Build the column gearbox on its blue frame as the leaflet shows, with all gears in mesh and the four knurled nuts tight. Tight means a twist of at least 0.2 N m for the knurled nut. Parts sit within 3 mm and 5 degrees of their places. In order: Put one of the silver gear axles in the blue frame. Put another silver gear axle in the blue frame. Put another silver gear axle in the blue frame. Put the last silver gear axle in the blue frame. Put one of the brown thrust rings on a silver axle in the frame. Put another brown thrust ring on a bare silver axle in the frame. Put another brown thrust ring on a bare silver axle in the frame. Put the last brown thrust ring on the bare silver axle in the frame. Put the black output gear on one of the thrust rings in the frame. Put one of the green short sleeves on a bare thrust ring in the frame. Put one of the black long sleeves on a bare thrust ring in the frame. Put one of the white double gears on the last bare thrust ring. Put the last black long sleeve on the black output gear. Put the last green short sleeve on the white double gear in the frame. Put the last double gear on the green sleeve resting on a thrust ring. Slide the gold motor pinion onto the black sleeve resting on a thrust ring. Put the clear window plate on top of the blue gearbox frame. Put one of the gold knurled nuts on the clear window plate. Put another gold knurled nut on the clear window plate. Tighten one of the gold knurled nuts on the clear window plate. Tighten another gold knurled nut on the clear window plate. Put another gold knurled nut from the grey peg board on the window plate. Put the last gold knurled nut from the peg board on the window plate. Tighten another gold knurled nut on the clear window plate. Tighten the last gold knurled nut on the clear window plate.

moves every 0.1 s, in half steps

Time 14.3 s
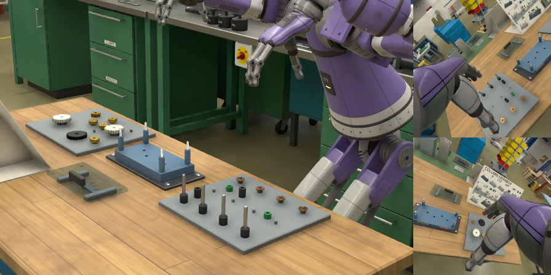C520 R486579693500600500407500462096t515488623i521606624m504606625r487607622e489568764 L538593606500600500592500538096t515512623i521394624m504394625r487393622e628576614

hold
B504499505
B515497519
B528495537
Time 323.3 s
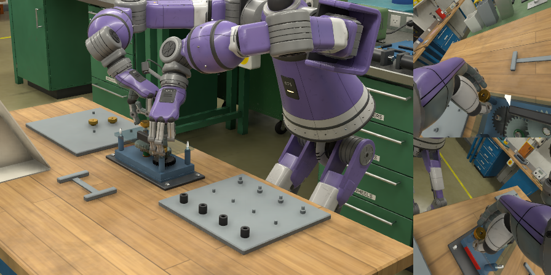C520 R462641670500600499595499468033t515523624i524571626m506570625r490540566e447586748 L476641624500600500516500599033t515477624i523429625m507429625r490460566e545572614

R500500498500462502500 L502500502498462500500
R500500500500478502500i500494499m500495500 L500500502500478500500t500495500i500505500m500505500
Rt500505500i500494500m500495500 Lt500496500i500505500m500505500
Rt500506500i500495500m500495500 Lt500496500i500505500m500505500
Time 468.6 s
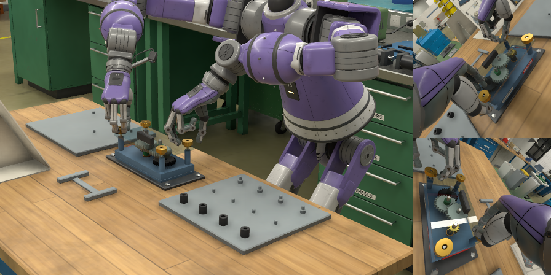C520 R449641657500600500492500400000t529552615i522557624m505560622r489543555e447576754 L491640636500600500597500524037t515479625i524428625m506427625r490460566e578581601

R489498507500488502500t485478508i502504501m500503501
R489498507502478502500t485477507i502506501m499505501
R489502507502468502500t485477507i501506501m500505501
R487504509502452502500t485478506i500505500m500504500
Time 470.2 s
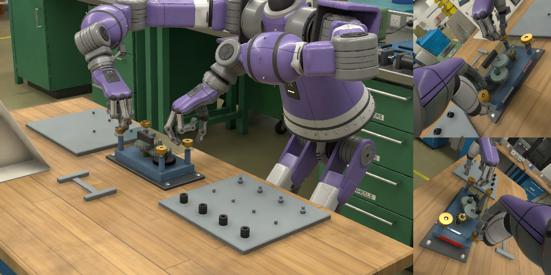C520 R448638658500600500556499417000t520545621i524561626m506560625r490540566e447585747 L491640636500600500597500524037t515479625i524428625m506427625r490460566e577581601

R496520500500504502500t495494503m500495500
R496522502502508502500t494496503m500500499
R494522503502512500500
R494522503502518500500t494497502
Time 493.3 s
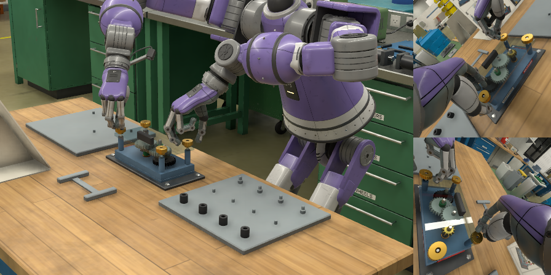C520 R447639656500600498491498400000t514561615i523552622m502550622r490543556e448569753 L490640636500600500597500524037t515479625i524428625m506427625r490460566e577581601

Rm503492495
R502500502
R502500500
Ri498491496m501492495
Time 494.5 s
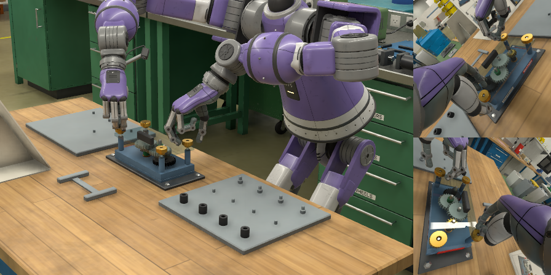C520 R447639657499600500512500401000t517546618i525564624m506556620r490541563e448573753 L491640636500600500597500524037t515479625i524428625m506427625r490460566e578581601

R496514504502436500500r500499504
R498516502502438498500t497475505i499503500m500513504r500499502
R499516506502452498500t497485506i498497500m500499501e500526478
R497516508502464500500t497491505i499495500m500496500e500518478
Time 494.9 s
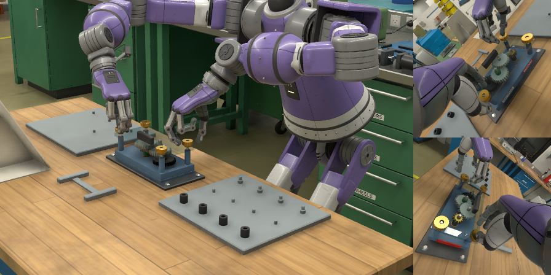C520 R447639657500600499549499413013t517541620i524568625m506570626r490540566e447581749 L491640636500600500597500524037t515479625i524428625m506427625r490460566e578581601

R495516509502476500500e501512488
R497518506502486500500t498492504i500495500m500494500e499514490
Rt498490505i500495500m500495500
Rt498491504i500495500m500495500
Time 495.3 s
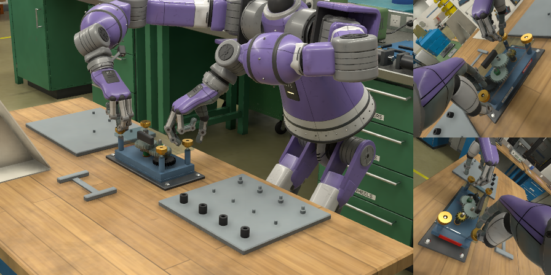C520 R447638657500600499557499418003t516544620i524563626m506563625r490540566e447582747 L491640636500600500597500524037t515479625i524428625m506427625r490460566e577582601

Rt498492504i500495500m500495500
R496518502t499493504i499500500m500495500
Rm500495500
Rt499494503i500501499m500494499
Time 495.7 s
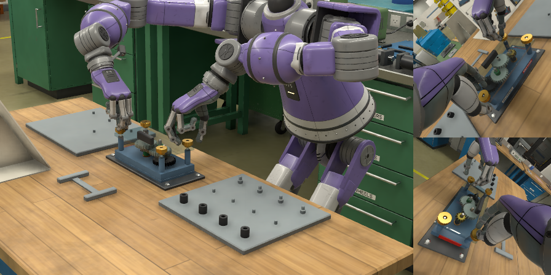C520 R447638657500600499557499418000t517545622i523562626m507559626r490540566e447582747 L491640636500600500597500524037t515479625i524428625m506427625r490460566e577581601

R496520502502504500500t498496503m500499500
R496520502502510500500m500499499
R496522504502514500500t498497502
R496522502502518500500t498495502m500497499
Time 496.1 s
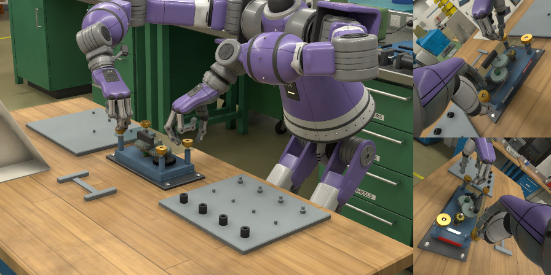C520 R447638658500600499550499413000t517547622i524562625m507560626r490540566e447581748 L491640636500600500597500524037t515479625i524428625m506427625r490460566e577581601

R498522502502520500500t500504498i499495499m499490496r500500499
R498522502502520500500t501517491i498488496m499484492r500500497
R498522502502520500500t503527484i497484494m498480489
R498520502502522500500t503525485r500500497
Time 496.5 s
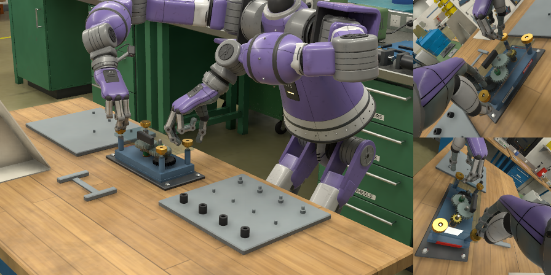C520 R447638657500600499537499407000t517550621i523557624m508557626r490540563e447580751 L491640636500600500597500524037t515479625i524428625m506427625r490460566e578581601

R498520504502522500500r500500497e501488508
R498520504502522500500e501482506
R498520504504520500500r500500497e501484506
R498520504504520500500r500501497e500490504
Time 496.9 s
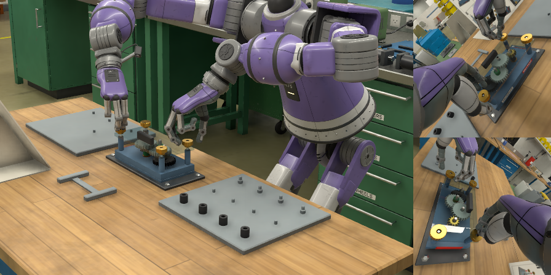C520 R447638657500600499522499402000t516550620i523556623m508558626r490540560e447576752 L491640636500600500597500524037t515479625i524428625m506427625r490460566e577582601

R496520504504522500500
R497520506502522500500t503519489i498491496m497483491r500501497
R496520504502522500500t502515493i499493498m497485493r500501498
R496520504504522500500t501512494i499495498m496487493r500501499
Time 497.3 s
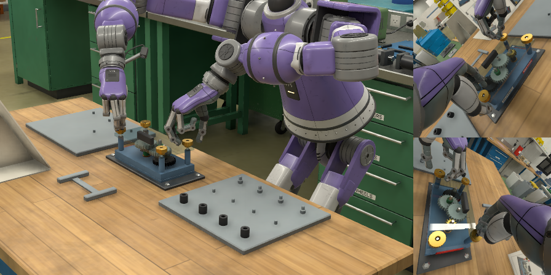C520 R447638657500600498507498400000t517550621i523557624m509558626r490542557e448573753 L491640636500600500597500524037t515479625i524428625m506427625r490460566e577581601

R499520506504522500500t500510495i499496498m496488494
R498520504504522500500t500504498i499498499m498491496r500500502
R496518502504518500500t500498500i500501500m500494497
R496518504502514500500t499496502i500502501m499495498r500499503
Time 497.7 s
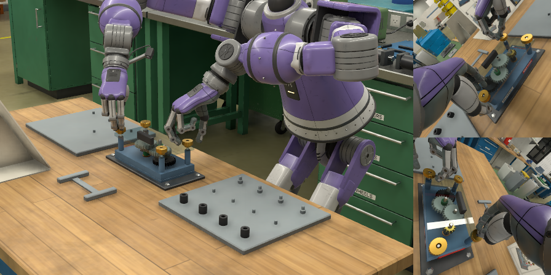C520 R447638657500600499494499400000t516549620i523558624m507558626r490542558e448569753 L491640636500600500597500524037t515479625i524428625m506427625r490460566e577581601

hold
R498518504502504500500r500499503
Ri500499500
Rr500500502
R498502498500500500500
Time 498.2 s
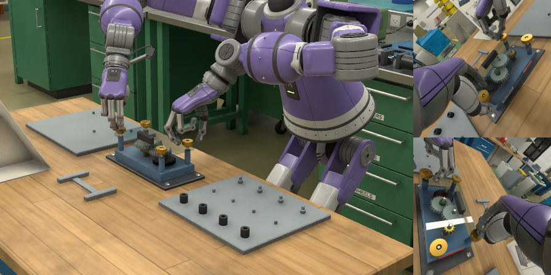C520 R447638657500600499490499400000t517549621i523560625m506557626r490541562e449569753 L491640636500600500597500524037t515479625i524428625m506427625r490460566e577581601

hold
Rt499497501
Rt499500500i500498500m500496499
R500500500t499501499i500498499m500496498
Rt500503499i499497499m500495498r500500499
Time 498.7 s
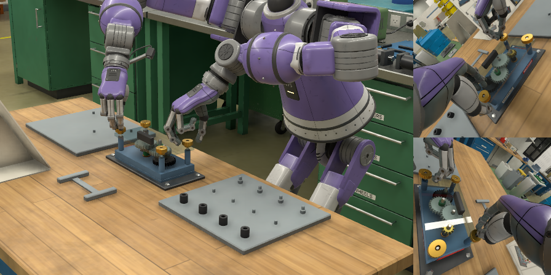C520 R447638657500600499490499400000t516548621i523558624m506555625r490541562e449569753 L490640636500600500597500524037t515479625i524428625m506427625r490460566e577581601

Rt500504499
Rt500505498m500495497
Rt500506498i500497499m500494497
R500506502500496500500t500503498i500498499m500496497
R500516504502488500500t499491501i500504500m500504499r500500502
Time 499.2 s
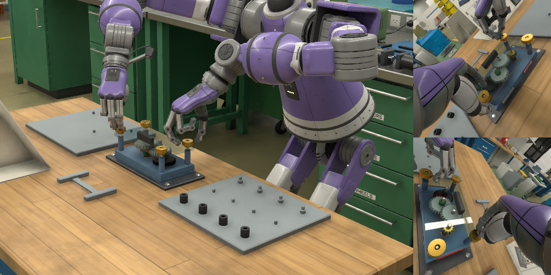C520 R446638657499600498493498400000t516549621i523558624m506555625r490541561e448569753 L490640636500600500597500524037t515479625i524428625m506427625r490460566e577581601

R501520506504480500500t499479503i500510501m500513500r500499504
R501520506504472500500t499474504i501511501m500515501r500499504
R500518504504458500500t499470505
R499518506504440500500t499468505
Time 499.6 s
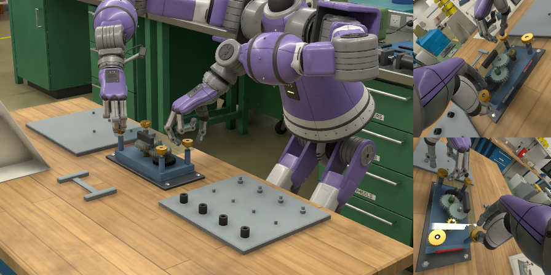C520 R447639657499600499513499401012t516542620i524569625m506569625r490540565e447574753 L491640636500600500597500524037t515479625i524428625m506427625r490460566e578581601

R497518508502436500500t499468505r500500501
R497516508502446498500t499466505e498534478
R495516509502460500500t498486506i500495500m500495500
R493516511502472500500t498491505
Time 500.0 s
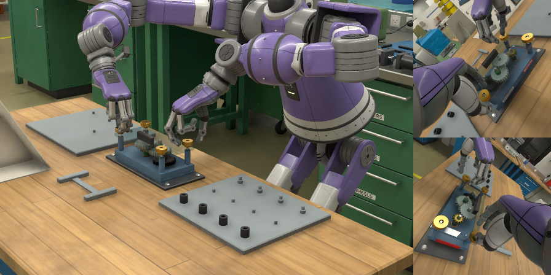C520 R447638656499600499552499415014t517539620i524568625m506568625r490540566e447581748 L491640636500600500597500524037t515479625i524428625m506427625r490460566e578581601

R493518513502482500500t498492504m500495500
Rt498492504i500495500m500495500
Ri500495500m500495500
Rt498490505m500495500
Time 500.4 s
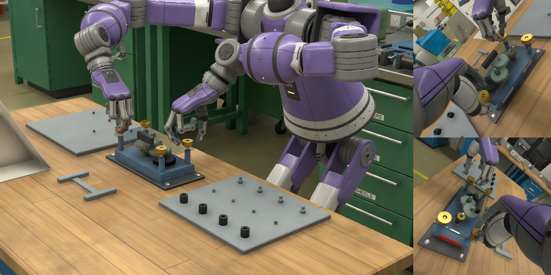C520 R447638657500600499556499417003t517543620i524562625m506562625r490540566e447582747 L491640636500600500597500524037t515479625i524428625m506427625r490460566e577581601

Rt498491504i499495500m500495500
Rt498492504i499500500m500495500
Rt498493504m500495500
R496520504502502500500t498494504m500499500
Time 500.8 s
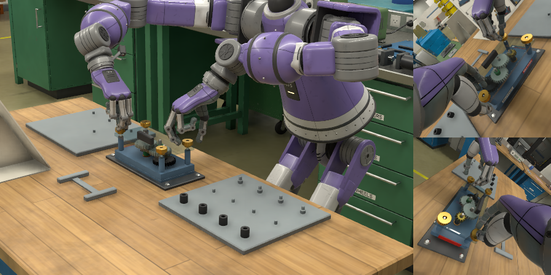C520 R447638657500600499556499417001t517544621i523561626m506558626r490540566e447582747 L491640636500600500597500524037t515479625i524428625m506427625r490460566e577581601

R494520505502506500500t498495503
R494522505502512500500t498496503
R496522502502516500500t498497503
R498522502502520500500
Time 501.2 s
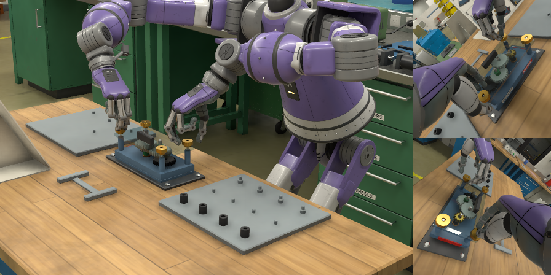C520 R447638658500600499548499412000t517547623i523562626m506559626r490540566e447581749 L491640636500600500597500524037t515479625i524428625m506427625r490460566e577581601

R498522502502520500500t499498500i500496499m500494498
R496524502502520500500t500511493i499490496m499488494r500500497
R496524502502522500500t502523486i498484494m499482491
R498522502502522500500t503526484i497485494m498481489r500500497e501488506
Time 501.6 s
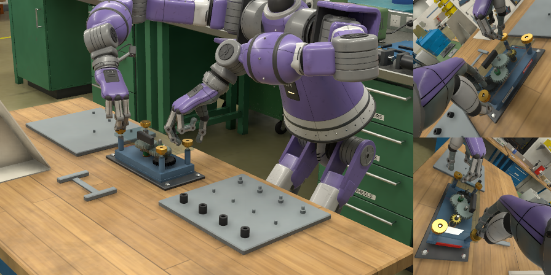C520 R447638657499600499534499406000t517550621i524557623m508557625r490540564e447579751 L491640636500600500597500524037t515479625i524428625m506427625r490460566e578581601

R496520504504520500500t503523486r500500497e502482504
R501520506504520500500m496483490r500500497e501486506
R501518510504520500500t503521487i498488495m495484491
R501518510502522500500r500501497
